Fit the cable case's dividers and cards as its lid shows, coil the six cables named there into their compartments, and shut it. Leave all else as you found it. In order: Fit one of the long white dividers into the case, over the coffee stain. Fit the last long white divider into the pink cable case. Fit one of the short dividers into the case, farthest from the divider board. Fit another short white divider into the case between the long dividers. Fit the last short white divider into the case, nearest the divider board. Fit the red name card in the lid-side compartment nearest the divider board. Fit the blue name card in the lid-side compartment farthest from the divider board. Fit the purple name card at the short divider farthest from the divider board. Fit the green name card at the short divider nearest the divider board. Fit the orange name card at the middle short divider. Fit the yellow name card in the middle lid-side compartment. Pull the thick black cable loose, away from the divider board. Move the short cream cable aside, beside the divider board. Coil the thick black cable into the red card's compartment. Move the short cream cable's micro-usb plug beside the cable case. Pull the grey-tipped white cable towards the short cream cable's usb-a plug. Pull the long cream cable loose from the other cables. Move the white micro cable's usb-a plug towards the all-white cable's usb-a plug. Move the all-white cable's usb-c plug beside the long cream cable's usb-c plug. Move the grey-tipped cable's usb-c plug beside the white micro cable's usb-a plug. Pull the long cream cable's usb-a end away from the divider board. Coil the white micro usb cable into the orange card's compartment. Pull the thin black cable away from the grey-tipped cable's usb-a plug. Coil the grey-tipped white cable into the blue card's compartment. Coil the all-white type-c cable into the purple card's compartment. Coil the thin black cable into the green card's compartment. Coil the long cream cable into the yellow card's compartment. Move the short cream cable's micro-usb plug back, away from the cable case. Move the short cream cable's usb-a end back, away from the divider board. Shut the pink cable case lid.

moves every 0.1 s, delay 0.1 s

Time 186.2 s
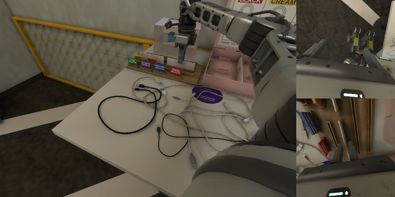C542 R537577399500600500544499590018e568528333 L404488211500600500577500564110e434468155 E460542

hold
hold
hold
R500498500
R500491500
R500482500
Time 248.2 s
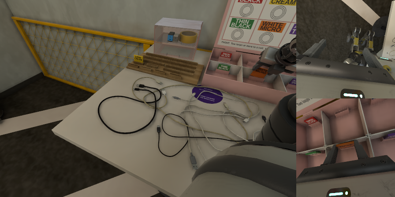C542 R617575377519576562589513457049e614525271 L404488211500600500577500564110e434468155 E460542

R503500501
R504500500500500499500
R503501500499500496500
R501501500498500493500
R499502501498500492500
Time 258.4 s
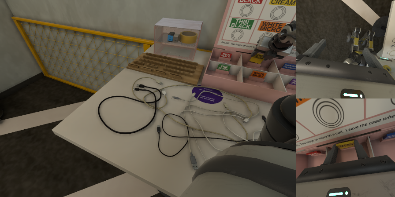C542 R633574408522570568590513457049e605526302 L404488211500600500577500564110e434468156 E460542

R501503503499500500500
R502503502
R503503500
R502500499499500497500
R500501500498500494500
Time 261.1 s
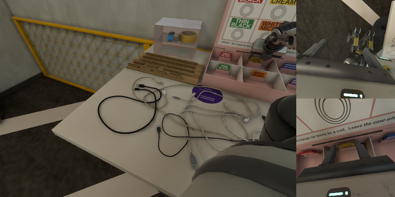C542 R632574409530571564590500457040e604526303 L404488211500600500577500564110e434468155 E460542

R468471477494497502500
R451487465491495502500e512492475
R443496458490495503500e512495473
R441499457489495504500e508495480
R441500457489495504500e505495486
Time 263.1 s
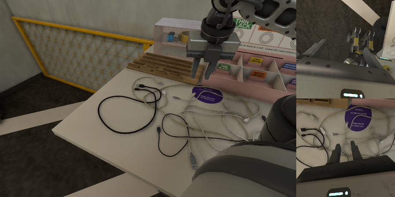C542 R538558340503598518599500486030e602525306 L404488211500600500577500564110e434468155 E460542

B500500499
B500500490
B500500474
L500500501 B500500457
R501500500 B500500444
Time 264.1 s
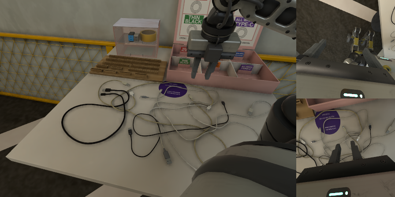C542 R539558340502598517599500485030e602525306 L404488212500600500577500564110e434468156 E460542

B500500486
R499500500 L500500499
hold
hold
R500500500500499500500
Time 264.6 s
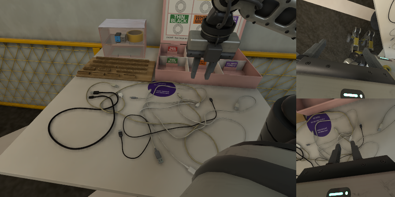C542 R538558340502598517599500485030e602525306 L404488211500600500577500564110e434468156 E460542

hold
hold
R485501499499493499494
R469503499499485499500
R452505499498476498500
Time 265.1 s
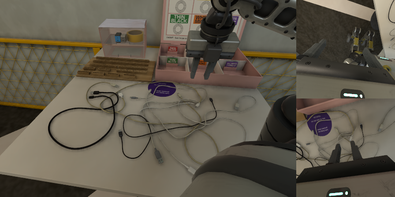C542 R536558340502599517599500489024e600525308 L404488211500600500577500564110e434468156 E460542

R443506498497471498500
R438506497497469498500
R437506497497469498500
R437506496497469498500e441505531
R437507496497469498500e445492523 Le500500500
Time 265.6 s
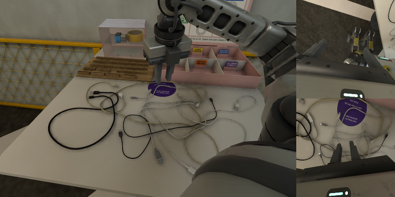C542 R507561339498599512592497539024e575532330 L404488211500600500577500564110e434468155 E460542

R437506497498469498500e446485518
R437506497497468499500e444488512 Le500499499
R438506497497468499500e441495507
R438506498497469499500e440500503
R438506498498469498500e438499496
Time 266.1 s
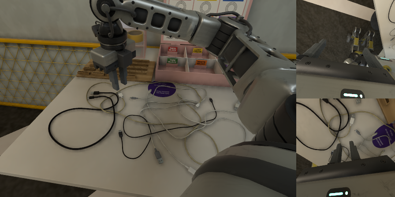C542 R474565337498600505555497583024e544528339 L404488211500600500577500564110e434468155 E460542

R440509497498470498500e440500492
R453518498498476499500e456504492
R469528499498484500500
R486531501
R495527501500498501500
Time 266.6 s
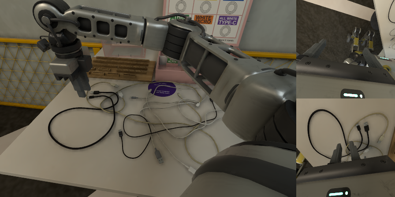C542 R447572336501600500511500599024e518530336 L404488212500600500577500564110e434468156 E460542

R500515501
hold
R500500501
hold
R499501500
R495506499
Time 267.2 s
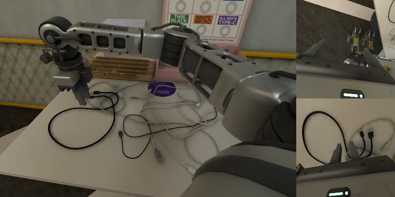C542 R446580336500600500510500600024e518533335 L404488211500600500577500564110e434468155 E460542

R491512498
R490515498
R491514498
R495513499
R498511500
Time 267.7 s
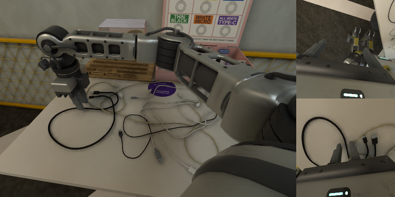C542 R442585335500600500510500600024e514536334 L404488211500600500577500564110e434468156 E460542

R500507500
R500502500501500500476
hold
hold
hold
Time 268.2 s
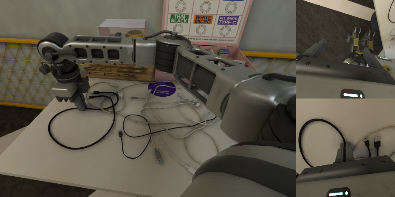C542 R442588335500600501510499600004e514537334 L404488211500600500577500564110e434468156 E460542

R498499499500499500500
R492496496500493500500
R483493491500486500500
R475494486500479500500
R471497482500475500500
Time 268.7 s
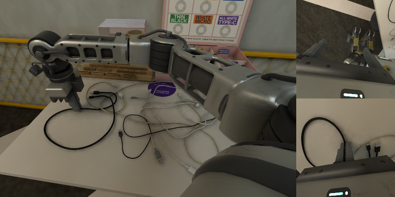C542 R437586333500600501496499600004e510536332 L404488211500600500577500564110e434468155 E460542

R470499478500475501500
R472500475500476501500
R475501473500478500500
R476501472500479500500
R477501472500480500500
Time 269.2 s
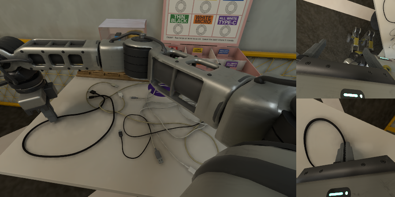C542 R422586320500600500453500589004e496535324 L404488211500600500577500564110e434468156 E460542

R477501472500480500500
R480501475500482500500
R484501479500486501500
R491501488500492501500
R496500496
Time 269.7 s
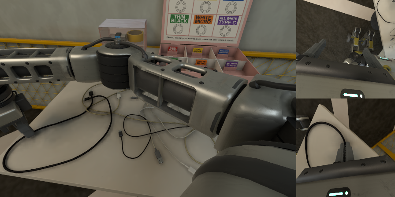C542 R412587307500600500428500570004e484534314 L404488211500600500577500564110e434468156 E460542

hold
hold
R501500491500489500500
R502500482500478500500
R503500475500471500500
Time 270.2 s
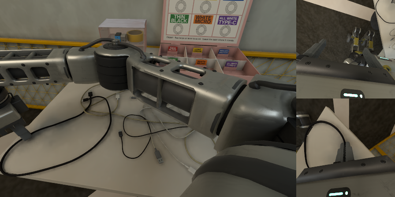C542 R412587304499600500421499561004e484534313 L404488211500600500577500564110e434468155 E460542

R503500473500469499500
R503501472500467499500
R503500473500468500500
R503500478500473500500
R502500483500480500500
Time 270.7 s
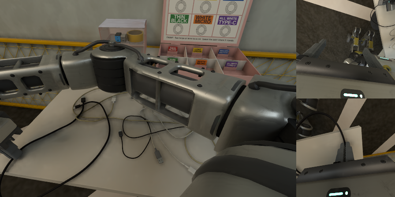C542 R413587291500600500400500509004e482534312 L404488211500600500577500564110e434468156 E460542

R501500490499489500500
R500500496499496500500
hold
hold
hold
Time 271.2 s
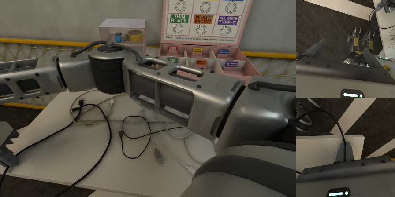C542 R414587287500600500400500494004e482534311 L404488211500600500577500564110e434468156 E460542

hold
hold
R500500500501500500519
hold
hold
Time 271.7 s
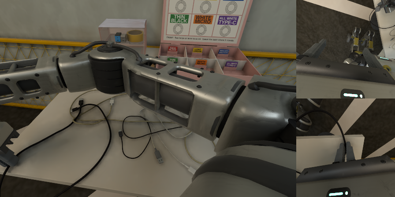C542 R414587287500600500400500494020e482534311 L404488211500600500577500564110e434468156 E460542

hold
R500499501
R500488501
R501475502499502500500
R509472508499514500500
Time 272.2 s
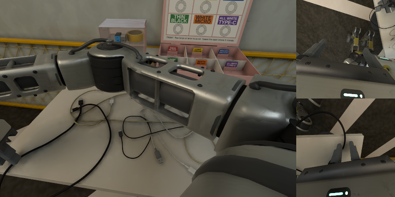C542 R414584287500600500400500494023e482533311 L404488211500600500577500564110e434468155 E460542

R518478517500530500500
R525486524500541500500
R528491527500546500500
R529494528500547500500e528502525
R529494528500548500500e528504521
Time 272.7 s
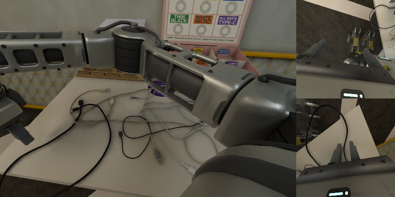C542 R425574298499600500416499554023e491529321 L404488211500600500577500564110e434468155 E460542

R529494528499548500500
R529494528499548499500
R529494528500548499500
R529494528500548500500
R529494528500548500500
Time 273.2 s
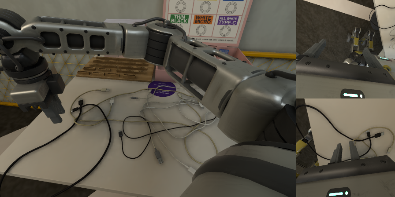C542 R440571313500600500488500599023e507530331 L404488211500600500577500564110e434468155 E460542

R529494528500548500500e533495511
R529494528500548499500e534487510
R528495528500547500500e532489508
R524506523500540500500
R517520517499529500500
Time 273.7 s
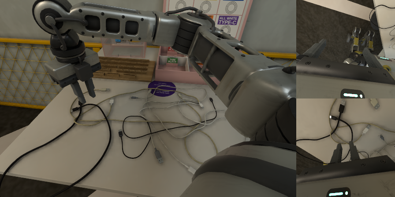C542 R455568328499600501568500573023e525526337 L404488211500600500577500564110e434468156 E460542

R509528509499516499500
R504527504500506499500
R500517500
R500507500
hold
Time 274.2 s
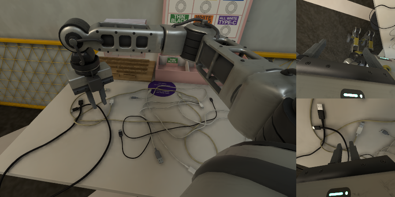C542 R459580331500600500582500558023e530531338 L404488211500600500577500564110e434468156 E460542

R500500500
hold
R496507503500497500500
R493515507500493500500
R493518506500494500500
R496516503
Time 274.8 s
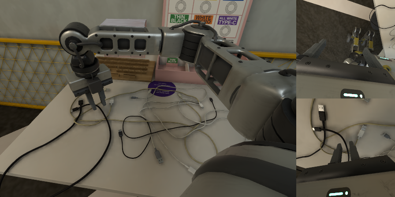C542 R458583332500600500579500562023e529533338 L404488211500600500577500564110e434468156 E460542

R499510500500499501500
R500504500500500500478
R500500501500500500500
hold
R500500500
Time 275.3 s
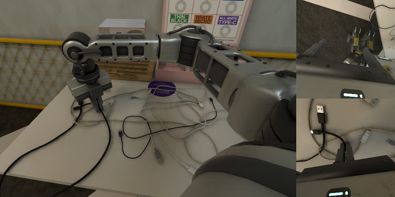C542 R457587333500600500577500564004e529535338 L404488211500600500577500564110e434468156 E460542

R500499499
R500491497500498500500
R498480494500496500500
R494478483500487500500
R489483471500477500500
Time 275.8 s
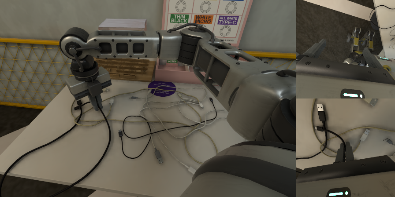C542 R456583332500600500575500566004e528533338 L404488211500600500577500564110e434468156 E460542

R485493464500467500500
R483501462500461500500
R482509464500459500500
R481515467500459500500
R484517475500465500500
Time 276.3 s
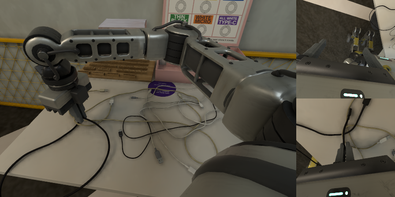C542 R449581314500600500525500597004e517532335 L404488211500600500577500564110e434468156 E460542

R488516483500474500514
R493511491500485501500
R497504497
R499493500
R500483500
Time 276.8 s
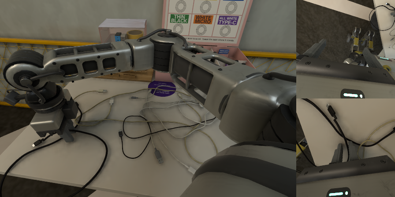C542 R443587306500600500485500599018e510535333 L404488211500600500577500564110e434468156 E460542

R500474500
R500470500
R500474500
R500481500
R500489500
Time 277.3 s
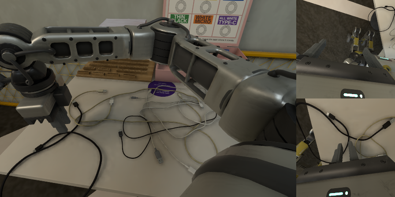C542 R443575306499600500485500599018e510529333 L404488211500600500577500564110e434468156 E460542

hold
hold
hold
R509497507500498499516
R520493516500497500500
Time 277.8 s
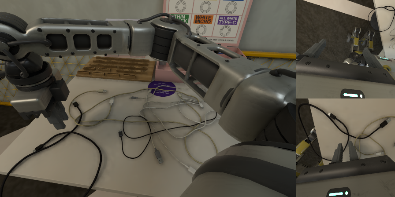C542 R443572306499600500485500599018e510528333 L404488211500600500577500564110e434468156 E460542

R531491525500495500500
R536493529500494500500
R529507523500496500500
R518522514500498500500
R508528506
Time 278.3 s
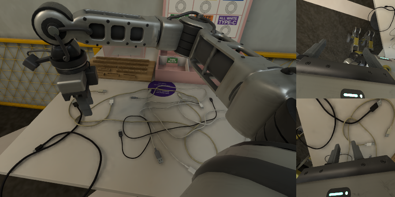C542 R458572318499600500478500597034e526528338 L404488211500600500577500564110e434468156 E460542

R503523502
R500513500
hold
R500500500
hold
R499501500
R494506499e494499499
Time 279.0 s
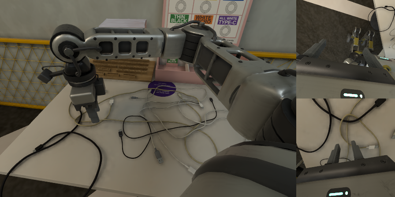C542 R459580319499600500477500597034e529533338 L404488211500600500577500564110e434468156 E460542

R490512497500501499500
R489514497500502499500
R490515498500503500500
R494513499
R498511499
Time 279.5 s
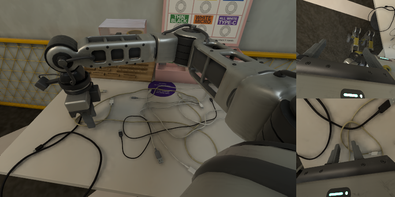C542 R455585318500600500480500598034e524534337 L404488211500600500577500564110e434468155 E460542

R500506500
R500502500500500500466
hold
hold
hold
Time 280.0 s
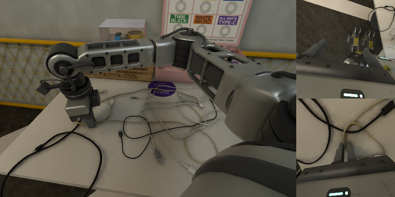C542 R455588318500600500480500598004e524536337 L404488211500600500577500564110e434468155 E460542

hold
hold
hold
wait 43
R500498500
R500487500500501500500
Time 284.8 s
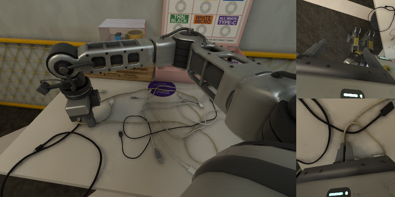C542 R455588318500600500480500598004e524536337 L404488211500600500577500564110e434468155 E460542

R502474501500504500500
R505464501500513500500
R509459502500523500500
R511459504500531499500
R512462506499537499500
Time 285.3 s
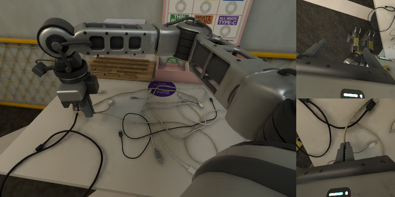C542 R457574318500600500498500600004e526529338 L404488211500600500577500564110e434468155 E460542

R510472509500541500500
R509482511500543500500e512479500
R508489513500544500500e514480500
R508491513500543500500e511488500
R506494510500534499500e507494500
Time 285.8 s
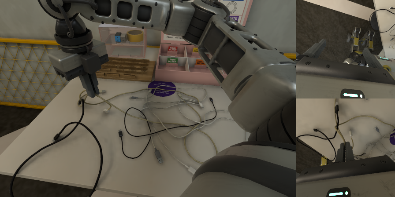C542 R462561323500600500566500575004e531520338 L404488211500600500577500564110e434468156 E460542

R504496508500524499500
R502498504500513500500
R501499501500505500500
hold
hold
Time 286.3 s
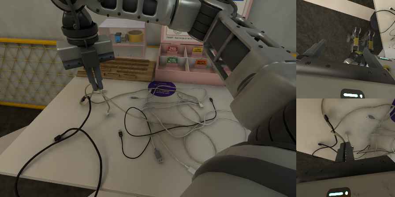C542 R464559327500600499589500545004e534518338 L404488211500600500577500564110e434468155 E460542

hold
hold
hold
hold
hold
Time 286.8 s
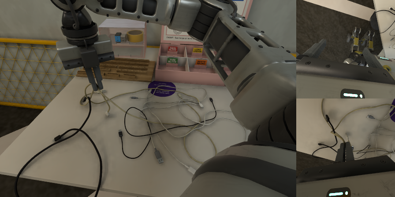C542 R464559327500600499589500545004e534518338 L404488211500600500577500564110e434468155 E460542

hold
hold
hold
R497500488500504500500
R495501478500507500500
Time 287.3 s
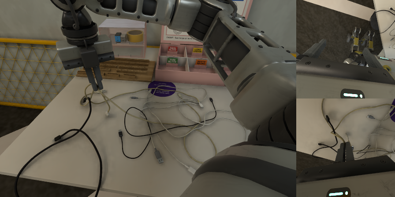C542 R464559327500600499589500545004e534518338 L404488211500600500577500564110e434468155 E460542

R494509484501508500500
R495519501500507500500
R497527516500505500500
R498530526500503500500
R498530531
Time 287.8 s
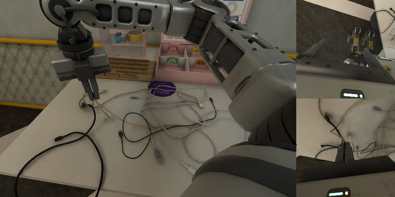C542 R461566324500600500594500535004e531521338 L404488211500600500577500564110e434468155 E460542

R498529532
R498530530500499500500
R498531527
R499527521501498500500
R499521514501498500516
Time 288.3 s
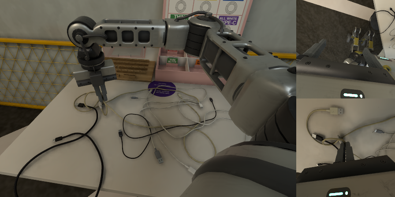C542 R460582339500600499594500535004e532528339 L404488211500600500577500564110e434468155 E460542

R499512507
hold
hold
R500499500
R499491500
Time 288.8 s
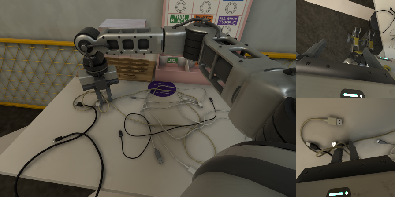C542 R460587343500600500593500536020e532531339 L404488211500600500577500564110e434468156 E460542

R499482500
R500473500
R500469500
R500474500
R500482500500499500500
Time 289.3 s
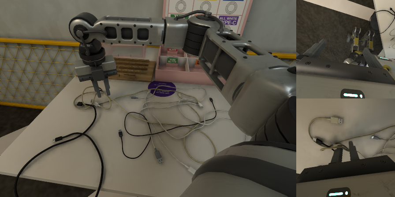C542 R460577343500600500593500536020e532527339 L404488211500600500577500564110e434468155 E460542

R500491500
hold
hold
hold
hold
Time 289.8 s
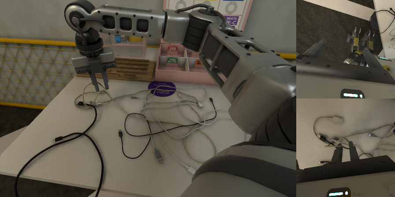C542 R460573343500600500593500537020e532525338 L404488211500600500577500564110e434468155 E460542

R500502500500500500490
R500504500500500500490
R500503500500500500493
R500501500500500500495
hold
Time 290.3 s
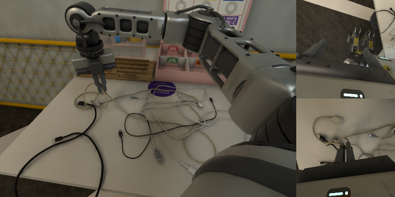C542 R460574343500600500593500537006e532525338 L404488211500600500577500564110e434468155 E460542

R501498499501500501500
R502487497505500505500
R503474494510499510500
R503464491512497513500
R501459489512496513500e520481498
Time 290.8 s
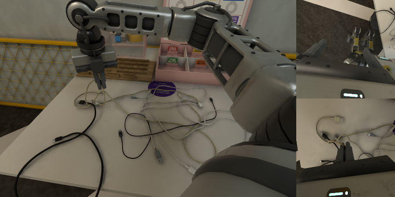C542 R461568342493599507592504538004e536523339 L404488211500600500577500564110e434468155 E460542

R494459487509495509500e507482498
R487461485506494506500e493482497
R480464484503492502500
R475467485501492500500
R468473488500491500500
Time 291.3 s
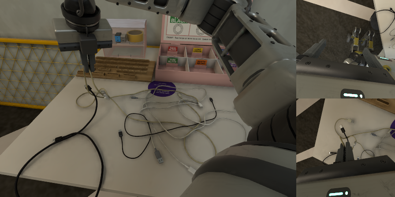C542 R456547335477595520587511548004e537514337 L404488211500600500577500564110e434468156 E460542

R462481492500491500500
R458489496500492500500
R456493500501492500500
R457495506502491499500
R460495513502491499500
